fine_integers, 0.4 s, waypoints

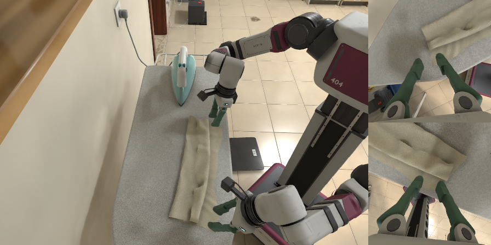R 344 -308 946, 20 -6 -98, -58 -81 -7, 31. L 613 -49 964, 30 -51 -81, -90 -44 -5, 30. Camera 858 88 1642, -45 -49 -75, -74 68 0
34402,-30785,94586,-29685,9602,-3306,3060,61316,-4906,96371,23205,-14688,7895,3015

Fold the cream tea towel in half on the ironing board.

31669,-32361,93611,-29578,11085,-2201,2760,61313,-5990,94156,23953,-12277,8303,2715
